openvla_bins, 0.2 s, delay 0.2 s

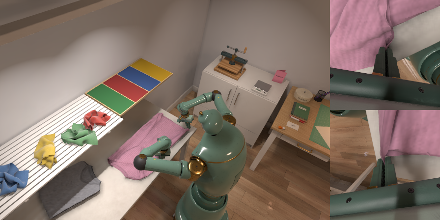R 201 146 1973, 27 80 53, -83 -8 55, 3. L -35 368 1735, -16 71 69, 98 3 20, 2. Base. Camera 2302, 8 -71 -70

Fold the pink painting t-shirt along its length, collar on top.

131 130 128 128 130 124 12 128 128 128 128 128 128 0 128 128 128
